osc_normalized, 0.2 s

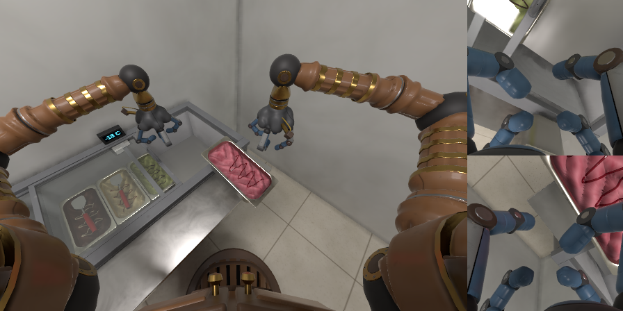R 553 -160 1076, -2 -4 -100, 58 81 -4, 46, tips 0 -31 177, 35 0 132, 0 34 132, -34 0 132. L 628 310 1031, 4 3 -100, 80 60 5, 41, tips 0 26 171, 34 0 132, 0 -34 132, -34 0 132. Head -1 51. Camera 113 -1 1544, 63 -1 -78, -2 -100 0

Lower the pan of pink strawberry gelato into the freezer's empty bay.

[-0.219, -0.024, -0.002, -0.024, -0.004, -0.216, 0.53, 0.000, 0.000, 0.000, 0.000, 0.000, 0.000, 0.000, 0.000, 0.000, 0.000, 0.000, 0.000, -0.055, -0.252, 0.119, 0.033, -0.021, 0.002, 0.57, 0.000, 0.007, 0.007, 0.000, 0.000, 0.000, 0.000, 0.000, 0.000, 0.000, 0.000, 0.000, 0.000, 0.000]
